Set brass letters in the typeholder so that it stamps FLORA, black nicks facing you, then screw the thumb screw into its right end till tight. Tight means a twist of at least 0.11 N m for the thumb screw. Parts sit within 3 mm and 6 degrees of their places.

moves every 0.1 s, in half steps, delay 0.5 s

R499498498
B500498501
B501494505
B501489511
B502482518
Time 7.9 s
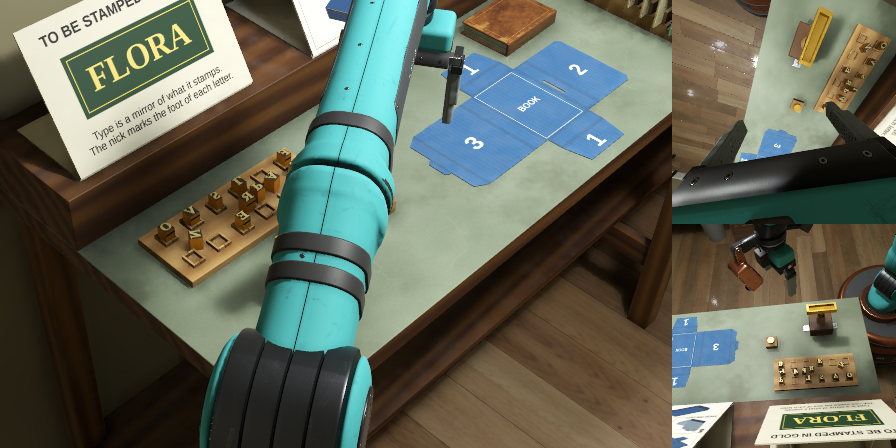C544 R520705508500600500402500517110

B503476523
B504470529
B505465534
B506459539
B507454544
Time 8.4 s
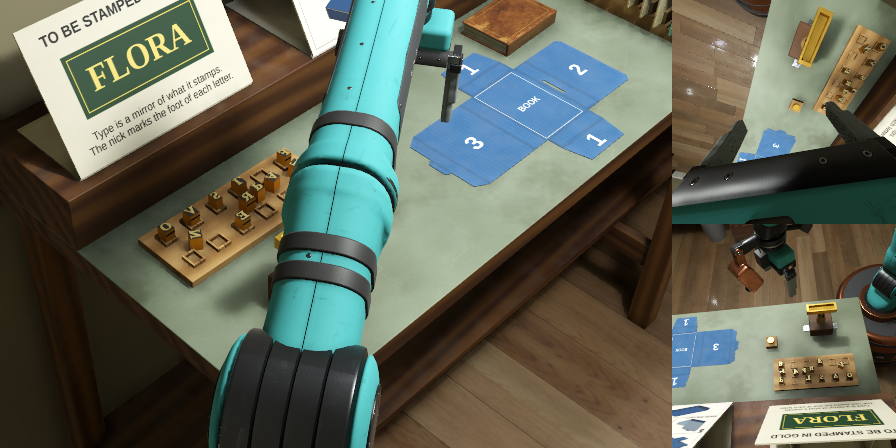C544 R519706509500600500401500515110

B507449549
B508445553
B509440557
B510437561
B511433564
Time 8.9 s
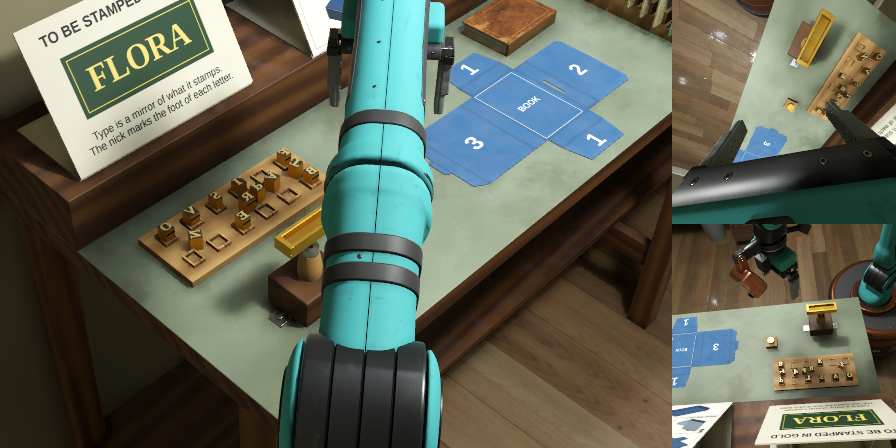C544 R517706511500600500400500504110

B512431567
B512428569
B512426571
B513424573
B514423575
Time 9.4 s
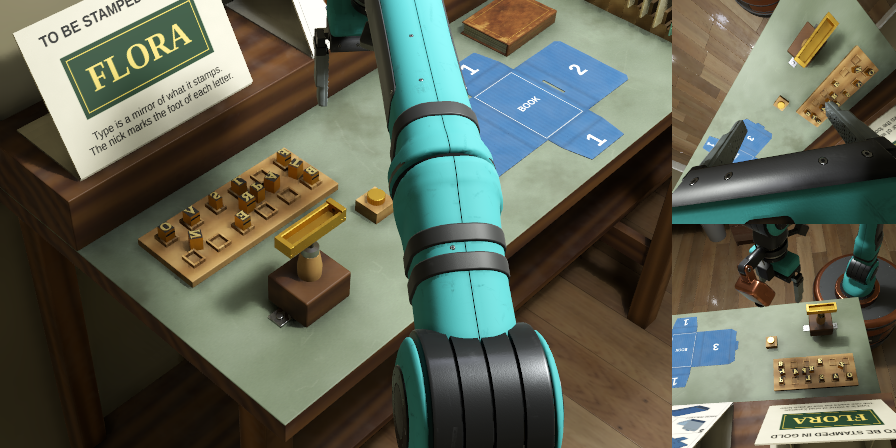C544 R513706514500600500401500484110

B514423575
B513423575
B513423574
B513424574
B513425572
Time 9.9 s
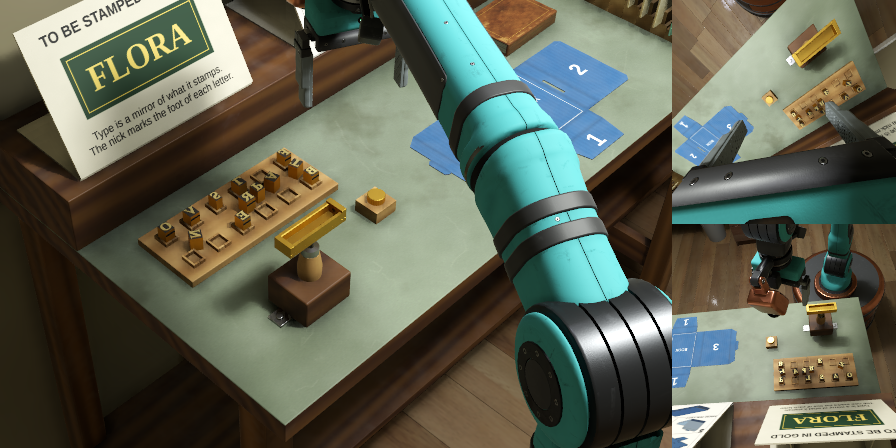C544 R507705517500600500409500460110

B512427571
B512429568
B511432566
B511435563
B510438560
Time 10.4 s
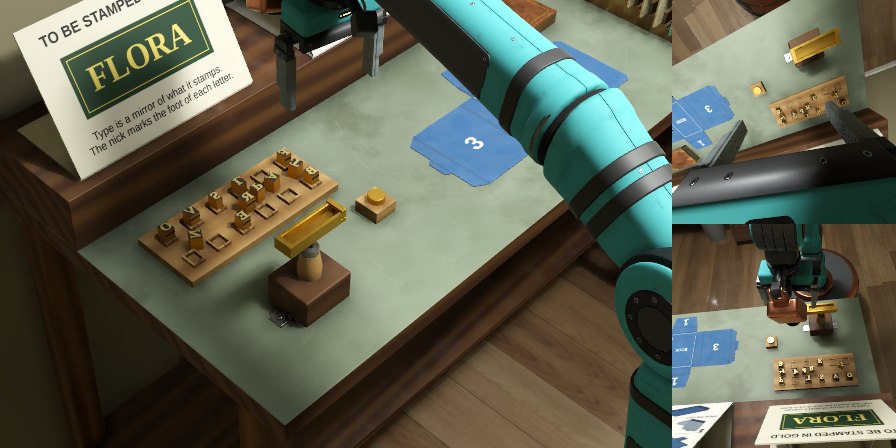C544 R499706518500600500422500437110

B509442555
B508447551
B507452547
B506456542
B505461537
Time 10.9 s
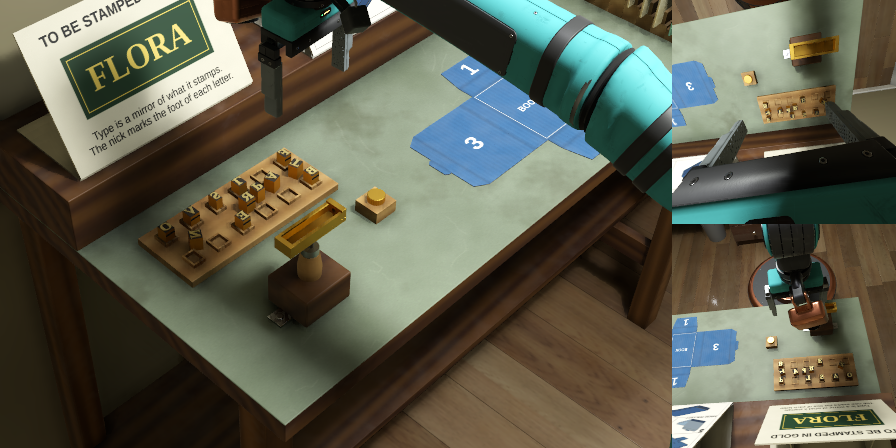C544 R493705517500600500440500420110

B504467532
B504473526
B503479520
B502485515
B501491509
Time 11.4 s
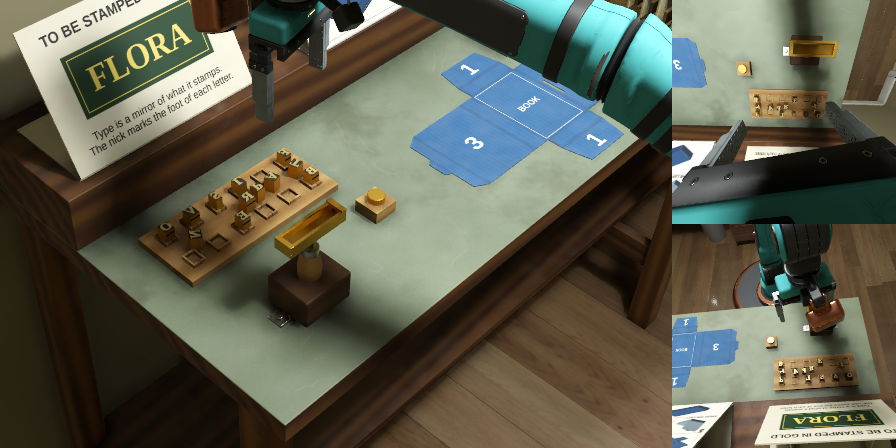C544 R489706516500600500453500412110

hold
hold
hold
R502514514501502502460
R499534533502506504460
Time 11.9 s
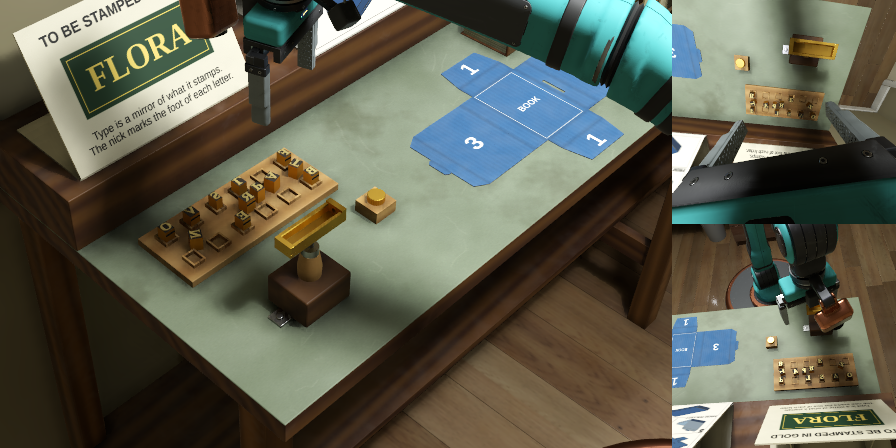C544 R487706515500600500461500408110

R499560557503512507460
R497578573505518511460
R498588584507522512461
R498592590508522514500
R497596593509524516500
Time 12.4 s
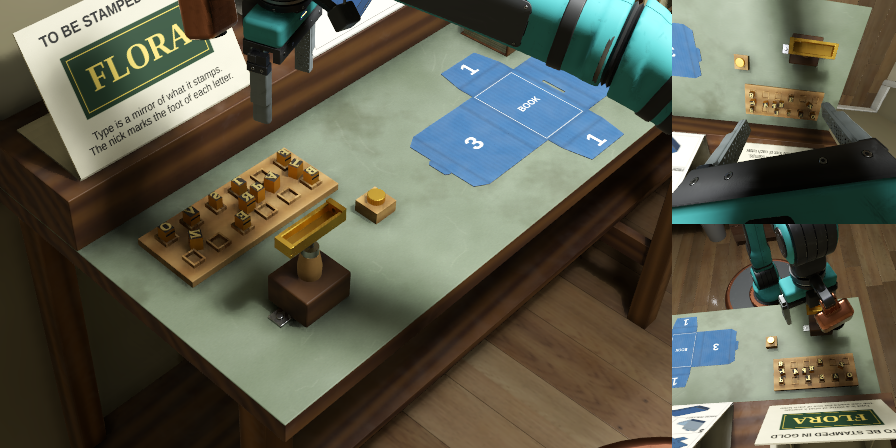C544 R487707516500600500461500408089

R497596593511524515500
R498600590511524515500
R498600584512524512500
R497600567509520511500
R499592547509516509500
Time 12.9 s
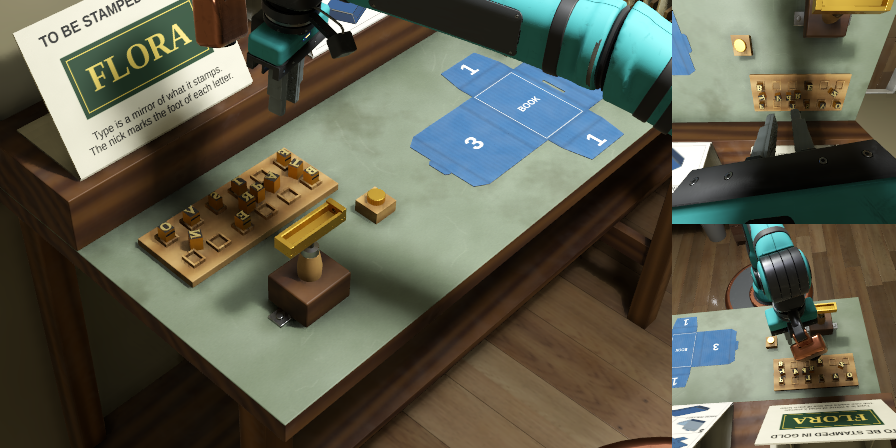C544 R486723531493600504449500414021

R501576526508512508500
R501554513
R502530504
hold
hold
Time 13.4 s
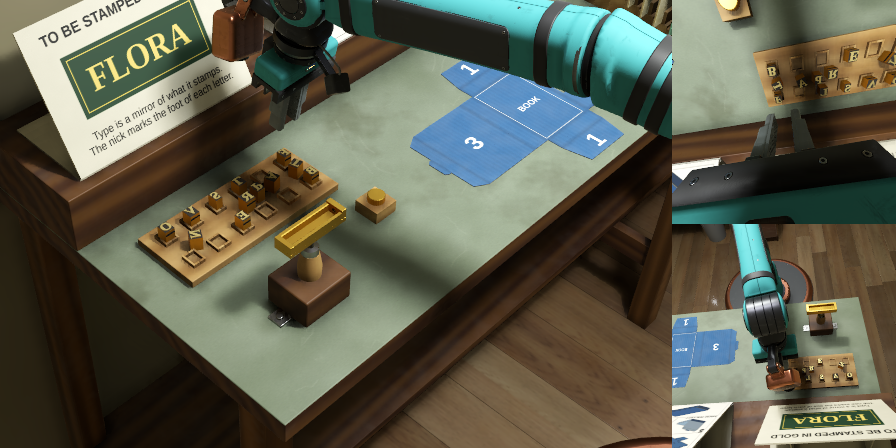C544 R485742547486598512437500423021

hold
hold
hold
hold
R501496497
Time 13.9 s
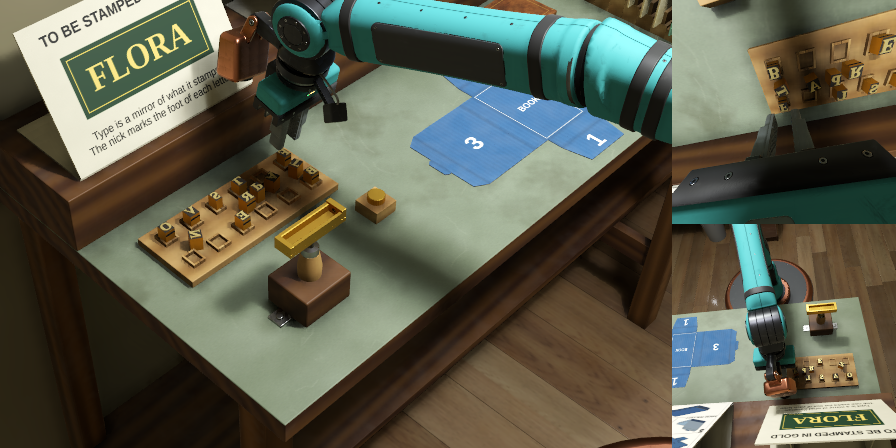C544 R485754551483597515433500426021

hold
hold
R501508497
R501520497
R501528497
R501528497
R502524499
R502518499
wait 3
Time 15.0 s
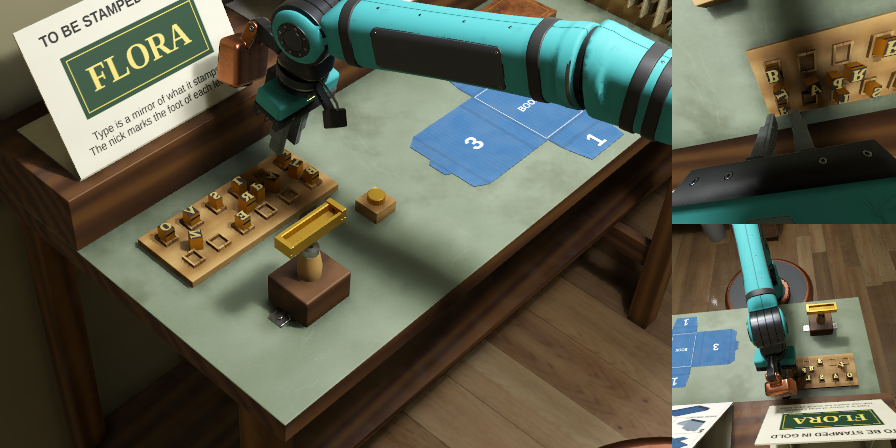C544 R485756551483597516433500426021

R501498497499500498479
hold
hold
hold
hold
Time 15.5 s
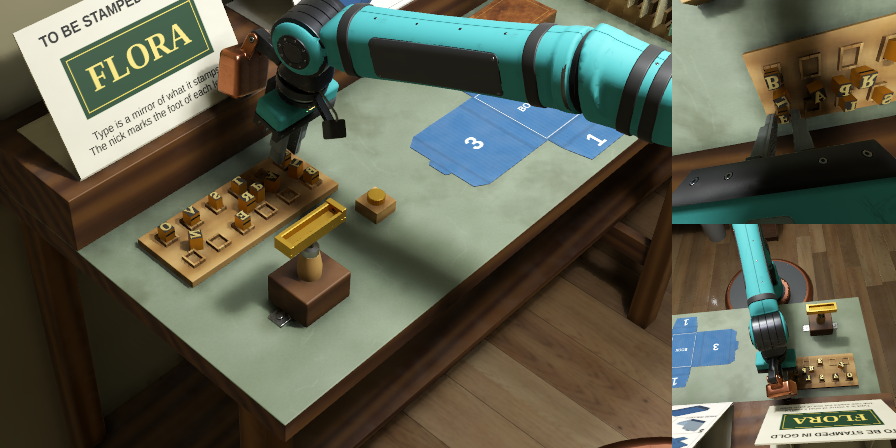C544 R485760551483597516433500426021

hold
R502476499
R501452497
R503416492
R508394479
R516390452
R526400421
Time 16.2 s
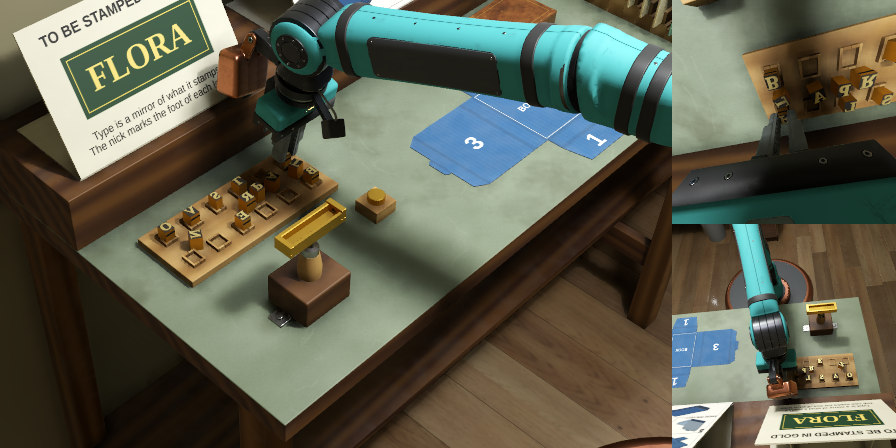C544 R485760551484598515433501426012

R532420394
R536432379
R540442373498500501500
R541448370
R541452370
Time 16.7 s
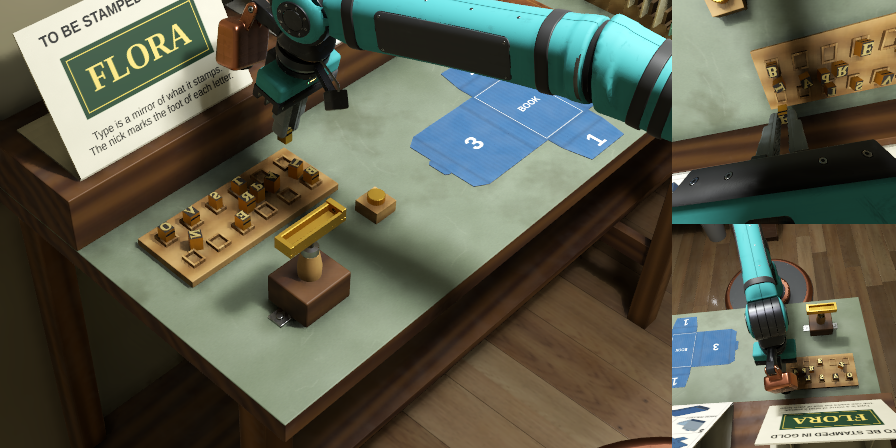C544 R486745548484598515433501426012

R541458370
R539470376
R536482388
R528496411
R520500436
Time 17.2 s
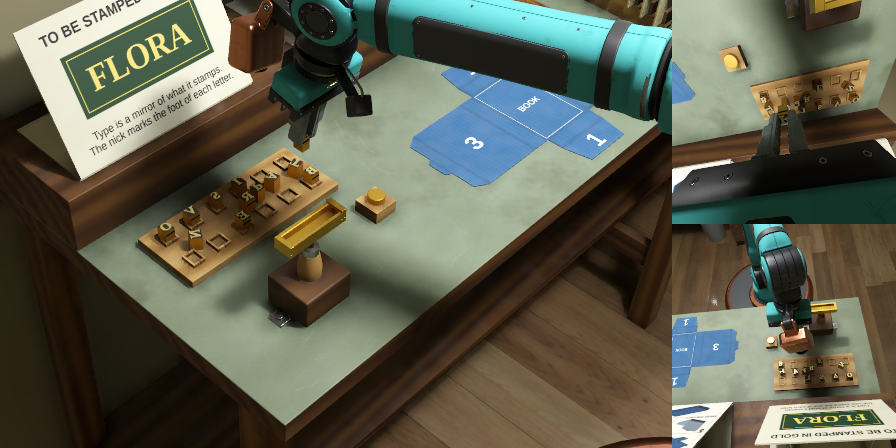C544 R493731525484597516433501426012

R512502464
hold
hold
R501498497
hold
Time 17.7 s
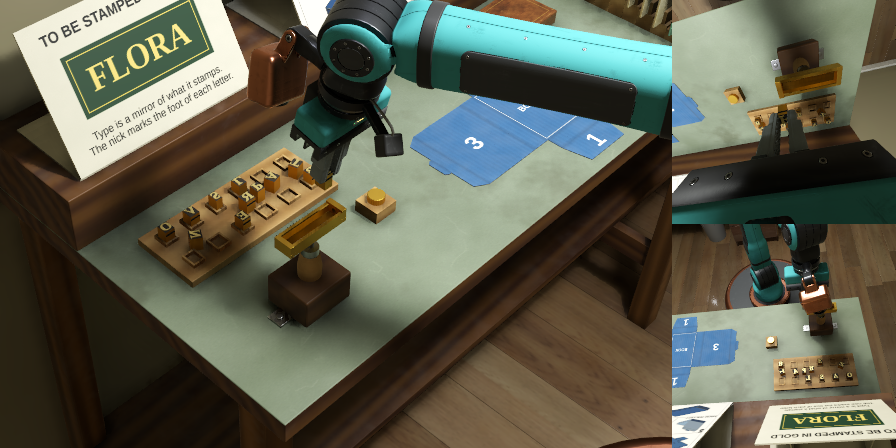C544 R500725501484597515433500426012

hold
R502502499501502502500
R502506499
R502514499
R502520499
R502522499
R504522500
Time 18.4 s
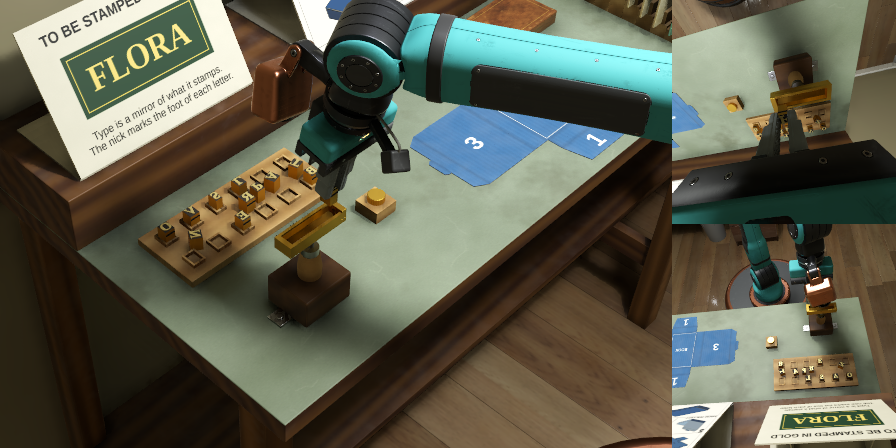C544 R501726496484598515433500426012

R504518500
R505516502
R503512501
R503510503
hold
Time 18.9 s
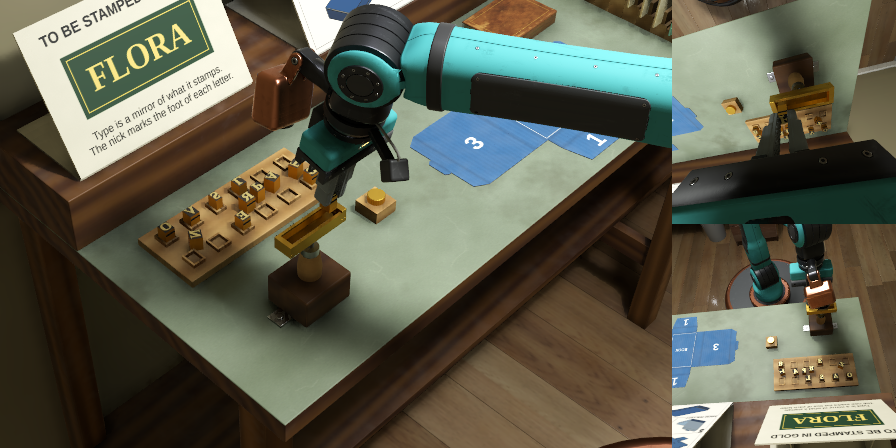C544 R501729496483597515432500427012

R503502501
hold
hold
R502500499502500499514
R502500499502500499504
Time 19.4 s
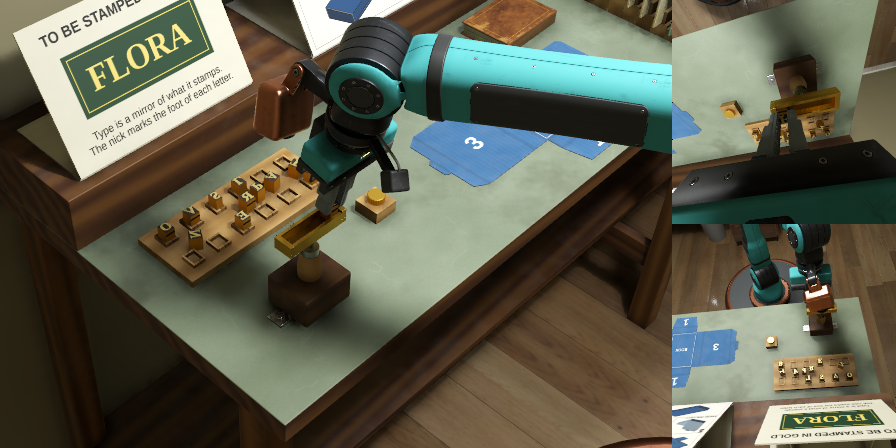C544 R501733496483597515432500427012

hold
R502498499500500500500
R501484502500498500505
R494462507498496501500
R478456525497478497500
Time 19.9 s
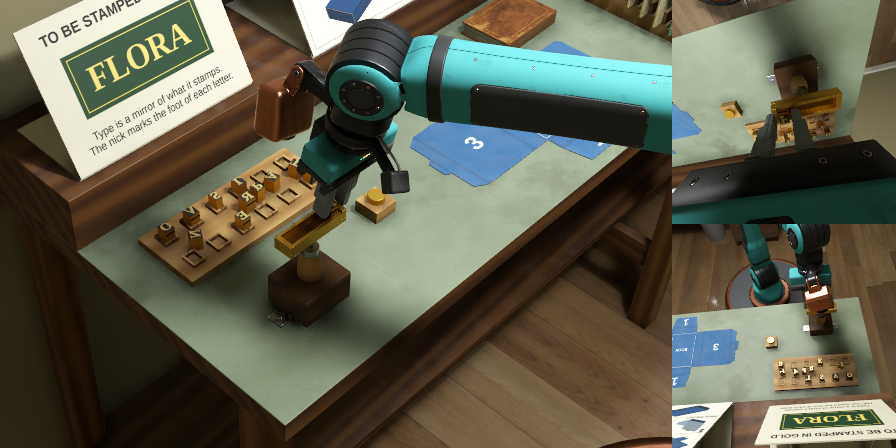C544 R502733496483597516432500427026

R451472552495446493500
R429502577494416487500
R419528588494398485500
R420546592495390485500
R422554591497386484500
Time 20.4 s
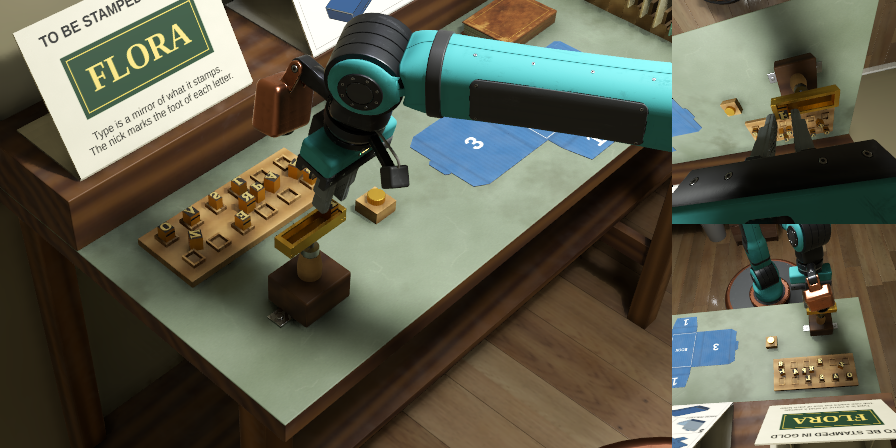C544 R501730497483597515433500426021

R425558592502386484500
R422560591503384483500
R429566586504390485500
R439572575507398486500
R455572557507422490500
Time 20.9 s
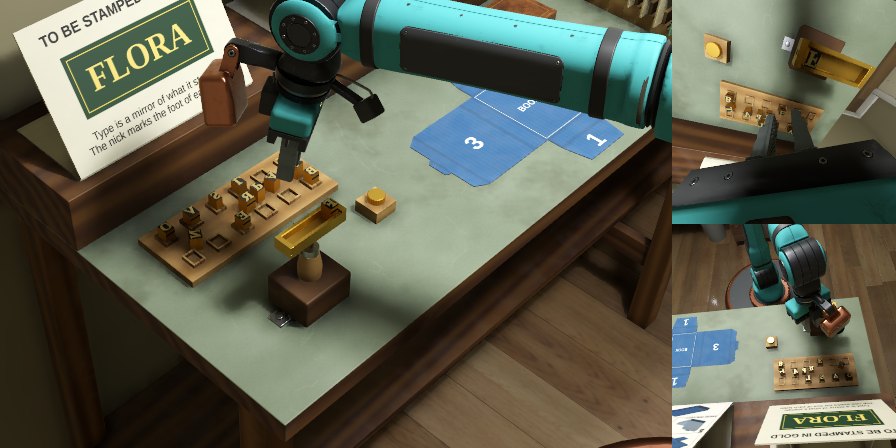C544 R487733512487599502488500401021

R474562535505450496500
R489544516504476498500
R498522505502490499500
R500508500
hold
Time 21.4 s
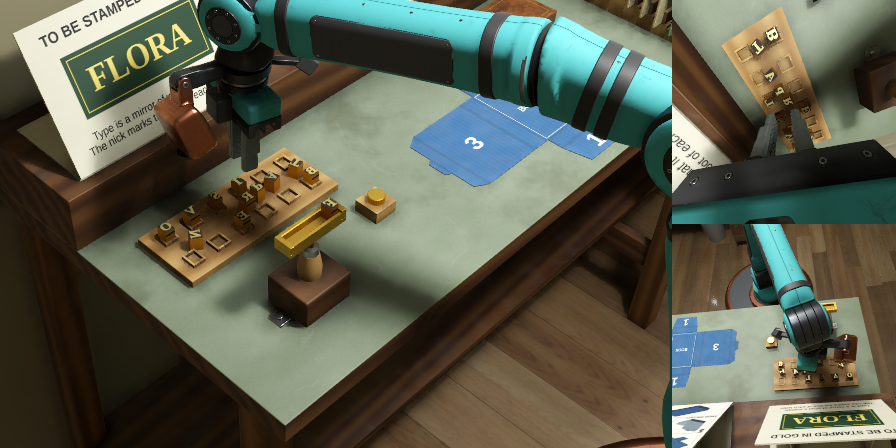C544 R472747530499600499562500421021

hold
hold
R501508497499502503500
R499518498
R499528498
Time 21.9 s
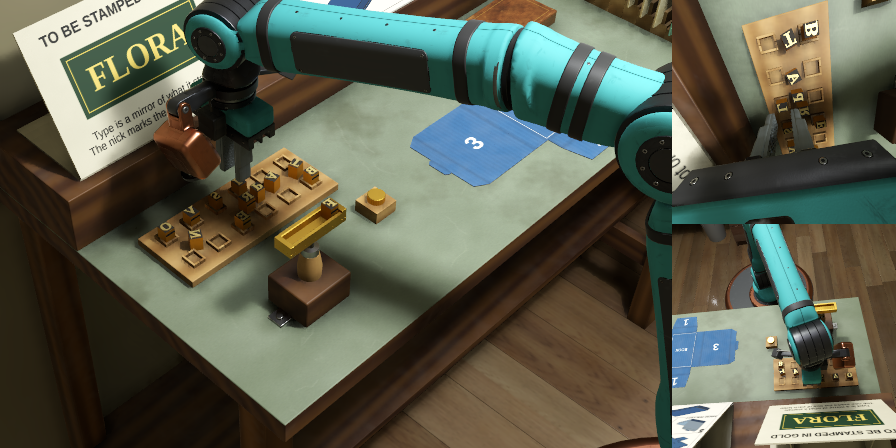C544 R469754534501600501574500433021

R500528500
R502524499
R502516499
R502508499
hold
hold
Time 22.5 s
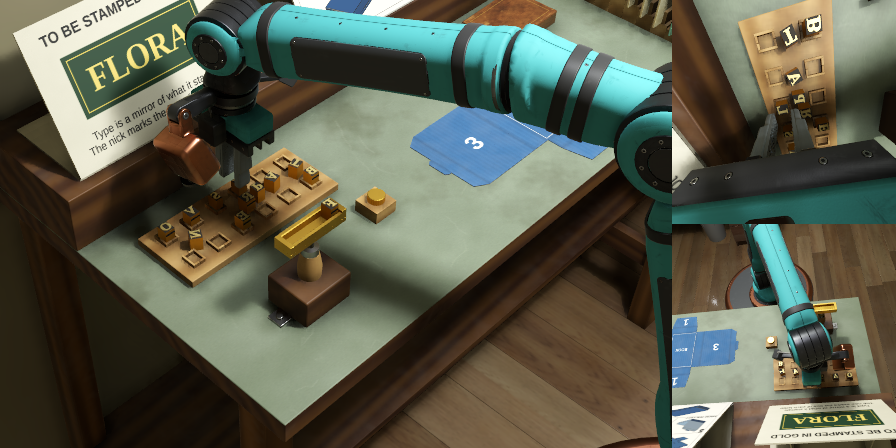C544 R469757533500600500573500432021

R501498497500500500479
hold
hold
R502498499
hold
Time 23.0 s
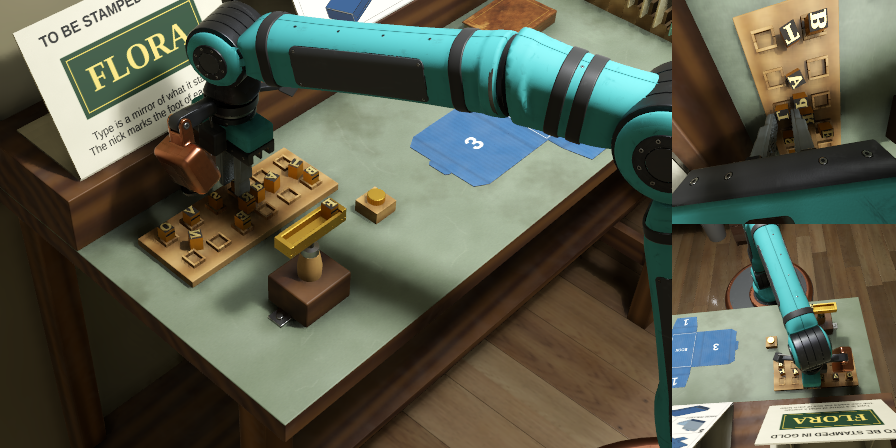C544 R469761534500600500573500432021

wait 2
R502476499
R502452499500504500500
R505424496500526500500
R509412490500554500500
R512414484500582500500
R518424477500598500500
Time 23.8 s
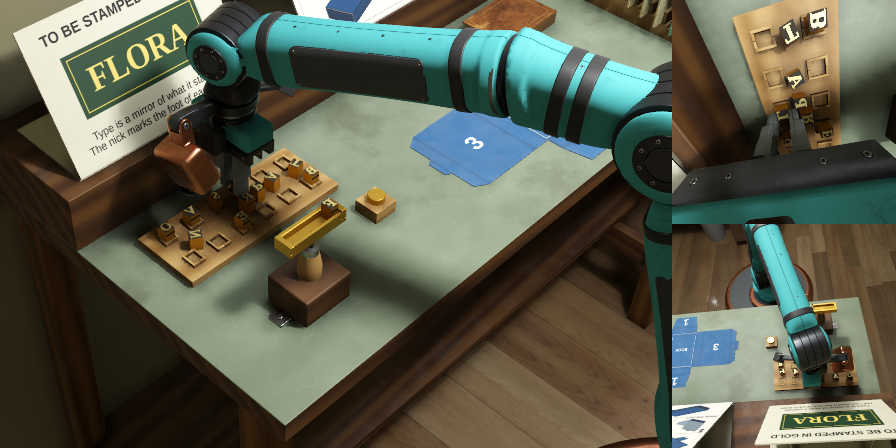C544 R469761533500600500573500432016

R523438468500608500500
R529448461500612500500
R534458454501612502500
R538464453501612502500
R539466450500612500500
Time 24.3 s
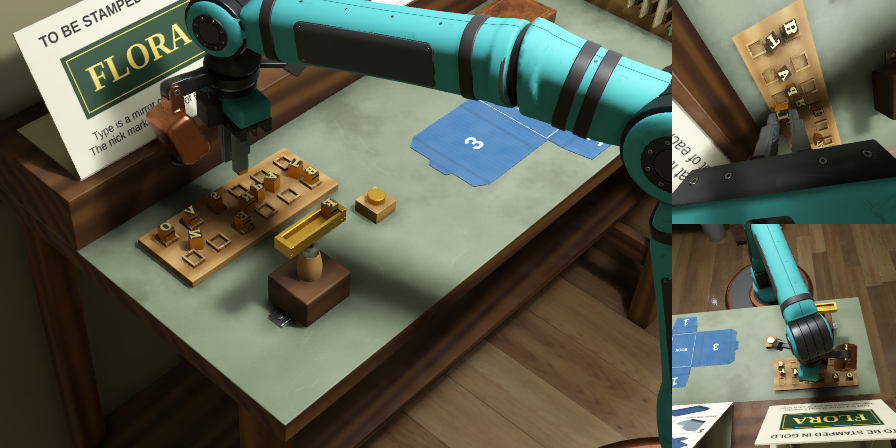C544 R470748532500600500555500416016

R538468448498612501500
R538468448498612501500
R538470448500612500500
R538470448500612500500
R538470448500612500500
